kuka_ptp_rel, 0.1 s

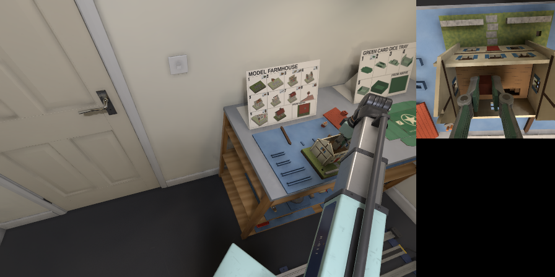R joints -3 96 125 125 0 -96 -50, 756 41 945, 0 0 -100, -80 60 0, 17. Torso joints 605. Base. Camera 17 215 1590, 51 38 -77, 59 -81 0

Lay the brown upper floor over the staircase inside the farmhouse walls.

GRIP(28.0)
